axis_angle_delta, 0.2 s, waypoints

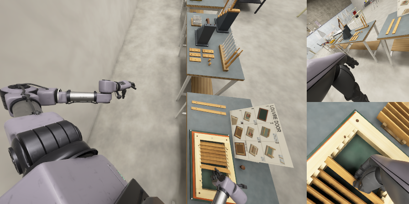R 397 -421 39, 59 42 -69, -55 -43 -72, 0, tips 15 40 124, 21 55 126, 5 54 125, -12 43 56, -28 41 51. L 361 438 260, 0 0 -100, -100 0 0, 96, tips 15 12 123, 26 -105 124, 5 -106 125, -16 -106 122, -40 -102 103. Base. Camera 204 40 954, 30 27 -92, 67 -74 0

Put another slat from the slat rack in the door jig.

right position: 0.8 0.5 -0.7; rotation: -0.82 -0.06 -0.56 0.1; thumb: 0.6 2.9 -1.4; index: -0.1 -1.7 -0.7; middle: 0.0 -1.5 -0.8; ring: 0.0 0.0 0.0; little: 0.0 0.0 0.0
left position: 0.0 0.0 0.0
base: 0.0 0.0 0.0
